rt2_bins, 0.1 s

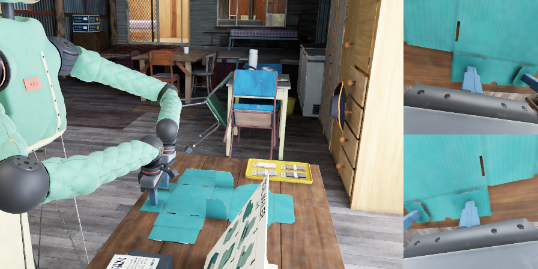R 586 -43 21, -1 13 -99, 5 -99 -14, 0. L 575 112 21, 1 -14 -99, 5 -99 14, 0. Base. Camera 1018 -1161 646, -22 93 -30, 97 23 1

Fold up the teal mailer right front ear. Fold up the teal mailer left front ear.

0 130 126 135 126 127 128 255 128 128 128 128 128 128 255 128 128 128
